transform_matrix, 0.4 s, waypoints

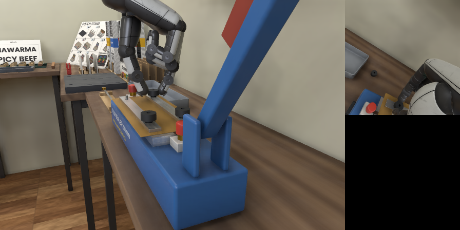R 572 -26 101, -1 -1 -100, 99 -14 -1, 6, tips 23 47 176, 22 85 178, 10 63 89, -14 59 80, -31 59 72. Base. Camera 411 -507 205, 37 88 -31, 92 -39 0
matrix: 0.136 0.991 -0.014 0.572 0.991 -0.136 -0.007 -0.026 -0.009 -0.013 -1.000 0.101; gripper: 0.006; thumb: 0.023 0.047 0.176; index: 0.022 0.085 0.178; middle: 0.010 0.063 0.089; ring: -0.014 0.059 0.080; little: -0.031 0.059 0.072
base: 0.000 0.000 0.000

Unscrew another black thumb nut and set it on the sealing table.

matrix: -0.313 0.950 -0.004 0.571 0.950 0.313 -0.006 -0.027 -0.005 -0.005 -1.000 0.102; gripper: 0.000; thumb: 0.021 0.054 0.174; index: 0.024 0.075 0.175; middle: 0.009 0.064 0.089; ring: -0.014 0.061 0.079
